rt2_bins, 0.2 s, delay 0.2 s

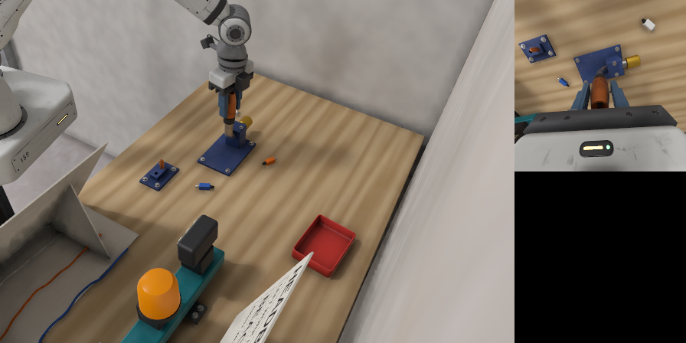R 599 214 155, 0 0 -100, 37 93 0, 38. Base. Camera 873 -671 852, -15 70 -70, 96 28 8

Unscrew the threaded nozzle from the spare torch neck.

0 128 128 129 128 128 37 167 128 128 128
